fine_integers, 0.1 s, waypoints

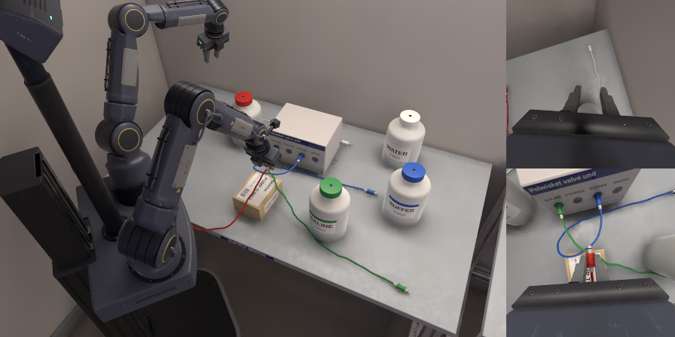R 491 68 146, 29 18 -94, 52 -85 0, 15. L 462 533 311, -10 32 -94, 96 29 0, 36. Base. Camera 143 -836 1176, 21 65 -73, 92 -38 -7
49120,6798,14616,-28919,-8182,-5131,1470,46214,53327,31063,-16911,-22907,-2927,3569,0,0,0

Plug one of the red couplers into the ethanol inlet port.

54719,11523,10798,-28078,-10078,-5045,0,47775,55720,29442,-13055,-25026,-2210,3569,26,21,-9
